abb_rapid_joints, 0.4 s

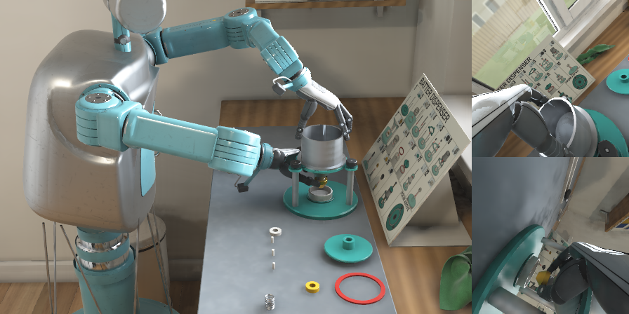R joints 99 22 -118 115 -4 -79 37, 585 -62 73, 83 -41 -38, 45 89 2, 15, tips 15 26 124, 15 68 125, 6 45 63. L joints 116 1 -93 78 67 -81 77, 591 -65 195, 0 0 -100, -100 4 0, 96, tips 16 11 123, 21 -104 125, 4 -101 126. Torso joints 200. Base. Camera 448 -1522 865, -4 89 -45, 100 3 -3
T_ROB_R: MoveAbsJ [98.8,21.7,-118.0,115.1,-3.8,-79.3,37.4], vmax, fine, tool0;
T_ROB_R: g_MoveTo 15.0;
T_ROB_R: Set_thumb [15.5,26.4,124.2];
T_ROB_R: Set_index [15.1,67.9,125.0];
T_ROB_R: Set_middle [6.2,44.8,62.6];
T_ROB_L: MoveAbsJ [115.8,1.1,-92.7,78.2,66.9,-81.3,77.4], vmax, fine, tool0;
T_ROB_L: g_MoveTo 96.0;
T_ROB_L: Set_thumb [15.8,10.7,123.3];
T_ROB_L: Set_index [21.3,-104.3,124.7];
T_ROB_L: Set_middle [3.8,-101.5,125.7];
Set_torso [200.2];
Set_base [0.0,0.0,0.0];

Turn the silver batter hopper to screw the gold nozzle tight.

T_ROB_R: MoveAbsJ [98.9,21.9,-117.8,115.4,-3.6,-79.3,37.4], vmax, fine, tool0;
T_ROB_R: g_MoveTo 0.1;
T_ROB_R: Set_thumb [16.5,34.4,122.2];
T_ROB_R: Set_index [16.1,61.1,123.4];
T_ROB_R: Set_middle [6.2,44.7,62.5];
T_ROB_L: MoveAbsJ [109.0,10.4,-84.3,76.9,83.1,-62.4,18.0], vmax, fine, tool0;
T_ROB_L: g_MoveTo 81.6;
T_ROB_L: Set_thumb [13.8,-1.9,126.5];
T_ROB_L: Set_index [21.3,-92.4,126.9];
T_ROB_L: Set_middle [4.7,-93.3,125.7];
Set_base [-0.2,0.0,0.0];
